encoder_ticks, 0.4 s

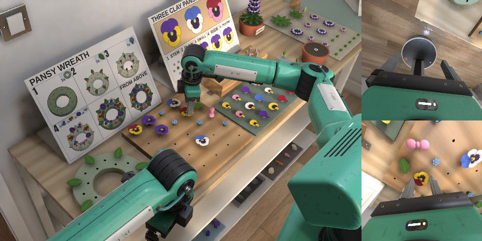R joints 61 63 -61 88 -102 91 -18, 602 -485 73, 1 1 -100, -63 78 0, 40. L joints 93 21 -78 128 -80 99 -72, 358 21 232, -1 0 -100, 0 -100 0, 110. Torso joints 580. Base. Camera 144 382 1019, 34 -60 -72, -85 -53 4
2745,2770,1352,3051,883,3088,1847,40,3102,2288,1163,3505,1142,3172,1228,110,580,0,0,2048

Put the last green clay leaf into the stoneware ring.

2735,2795,1360,2980,890,3071,1813,40,3102,2289,1163,3505,1142,3172,1228,110,580,0,0,2048
